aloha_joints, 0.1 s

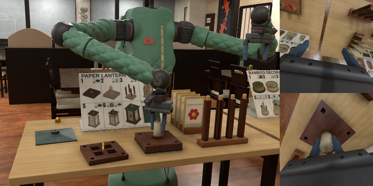R joints 88 42 -108 95 -93 70 -86, 810 -214 80, -1 0 -100, -64 -77 0, 37. L joints 64 57 -46 115 85 -115 52, 688 346 367, 0 0 -100, 0 -100 0, 110. Torso joints 699. Base. Camera 1858 -632 473, -93 30 -21, 30 95 3
[1.112, 0.987, -0.800, 2.011, 1.490, -2.010, 0.907, 1.00, 1.538, 0.728, -1.889, 1.662, -1.627, 1.230, -1.500, 0.34, 0.699, 0.000, 0.000, 0.000]

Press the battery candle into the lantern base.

[1.112, 0.987, -0.800, 2.011, 1.490, -2.010, 0.907, 1.00, 1.525, 0.726, -1.891, 1.657, -1.637, 1.219, -1.499, 0.25, 0.699, 0.000, 0.000, 0.000]
